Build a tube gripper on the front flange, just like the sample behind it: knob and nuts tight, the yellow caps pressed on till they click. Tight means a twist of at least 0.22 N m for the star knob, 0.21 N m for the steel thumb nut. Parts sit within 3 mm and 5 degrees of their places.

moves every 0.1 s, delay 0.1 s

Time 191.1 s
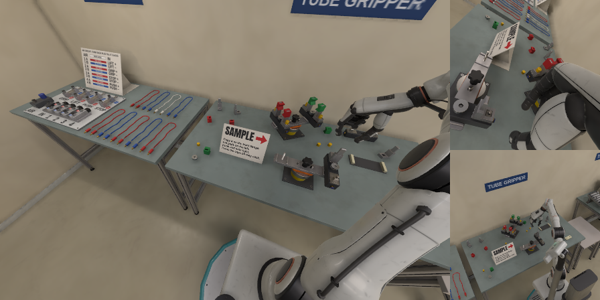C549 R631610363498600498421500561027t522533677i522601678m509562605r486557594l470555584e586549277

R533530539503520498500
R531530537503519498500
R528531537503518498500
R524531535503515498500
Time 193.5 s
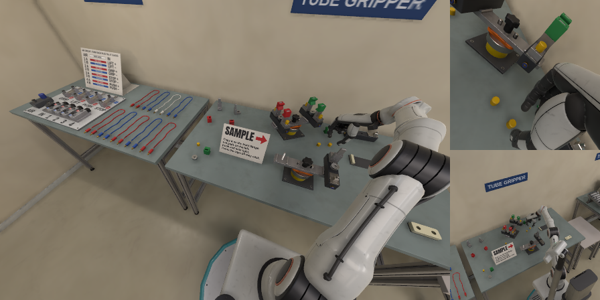C550 R652648395499600500461500592021t522537676i522597678m509562605r486557593l470555584e598569293

R498516499t499499500i499500500m500500501r500500501l500500501
R499510498r500500502l500500501
R499506498
R499502499
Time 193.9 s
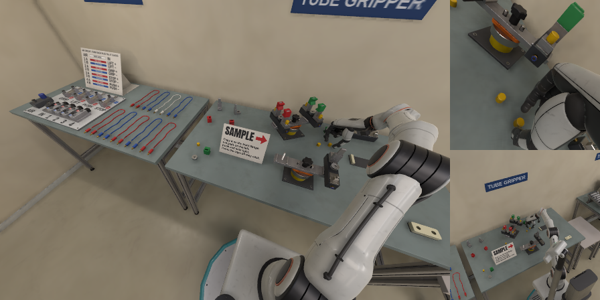C550 R651655395499600500461500592019t521538676i522596678m509562605r486557594l470555584e598570293

hold
hold
R502499500t501505500i500495500
R503499501
R502499500t500505500i500495500
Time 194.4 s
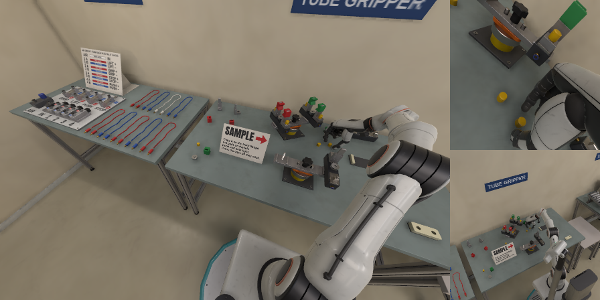C550 R651656395499600500461499592020t521537676i521596678m509562606r486557594l469555584e599570293

Rt500503500i500495500
Rt500503500i500495500
Rt500503500i500494500
Rt500503500i501494500
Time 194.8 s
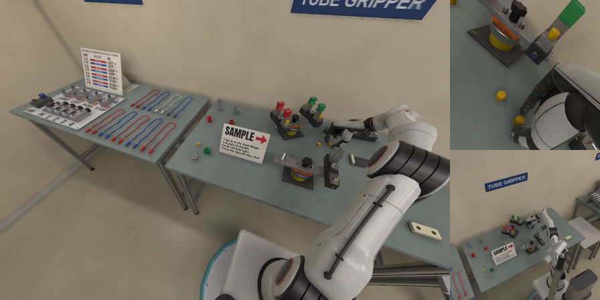C550 R652656395499600500461499592011t521543676i522589678m509562606r486557594l469555584e599571294

Rt500504500i501494500
Ri501494500
Rt500504500i501494500
Rt500504499i500495498m500500499r500500499
